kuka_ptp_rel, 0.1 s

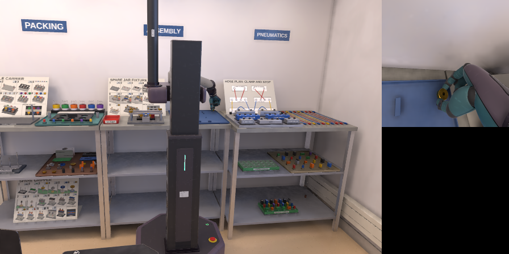R joints 9 104 -84 35 103 39 -15, 739 -344 28, 0 0 -100, 82 -58 0, 11, tips 15 29 124, 16 65 125, 7 45 63, -10 43 56, -22 42 51. Torso joints 834. Base. Camera -1489 189 472, 96 -15 -25, -15 -99 3

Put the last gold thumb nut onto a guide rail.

PTP_REL {A1 -2.13, A2 -1.87, A3 -0.34, A4 3.52, A5 0.35, A6 1.89, A7 -1.21}
GRIP(0.0)
